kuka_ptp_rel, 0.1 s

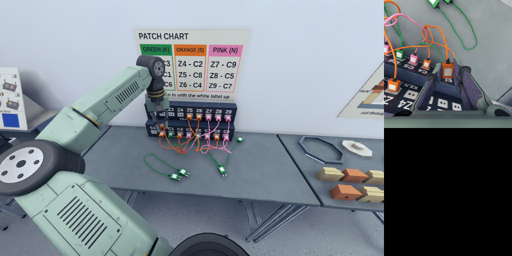R joints -85 105 72 94 74 105 131, 636 292 1008, 2 1 -100, -57 82 0, 24. Torso joints 618. Base. Camera 238 26 1359, 75 23 -62, 30 -95 0

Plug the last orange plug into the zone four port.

PTP_REL {A1 3.31, A2 0.09, A3 0.13, A4 -2.24, A5 0.48, A6 0.29, A7 5.19}
GRIP(0.0)
